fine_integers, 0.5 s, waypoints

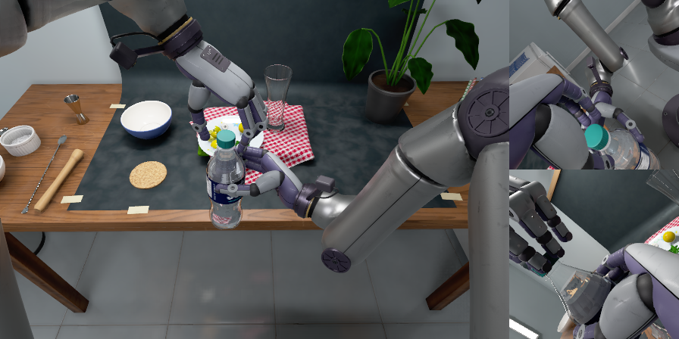R 450 100 202, -17 99 0, 99 17 1, 59, tips 17 17 137, 26 93 138, 6 93 138, -16 94 134. L 454 91 291, -2 6 -100, 18 98 5, 52, tips 17 -17 137, 26 -85 138, 6 -86 138, -15 -86 134. Camera 74 13 635, 67 5 -74, 7 -100 -1
44986,10019,20226,-10820,-12885,-10880,5946,1707,1677,13681,2626,9259,13832,550,9287,13800,-1562,9373,13409,45410,9129,29074,-2844,-31043,-842,5155,1665,-1736,13687,2556,-8525,13821,550,-8557,13775,-1495,-8629,13394

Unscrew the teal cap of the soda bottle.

44916,9933,20255,-10929,-12815,-10903,4500,2239,5280,12777,2456,7287,13642,550,8028,13572,-1572,8887,13310,45411,9128,29074,-2848,-31062,-830,3954,1665,-2236,13687,2443,-7781,13823,550,-7937,13777,-1484,-8009,13398
